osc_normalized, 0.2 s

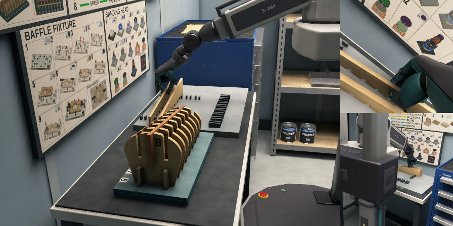R 615 -17 80, 0 0 -100, 99 -10 0, 4, tips 15 37 121, 24 56 121, 7 56 122, -8 31 74, -17 31 66. Base. Camera 370 1339 518, 16 -92 -36, -99 -15 -4

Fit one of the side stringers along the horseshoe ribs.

[-0.002, 0.004, 0.041, 0.000, 0.000, 0.000, 1.00, 0.000, 0.000, 0.000, 0.000, 0.000, 0.000, 0.000, -0.006, 0.000, 0.000, -0.002, -0.008, 0.002, -0.005, -0.018, 0.000, 0.000, 0.000]
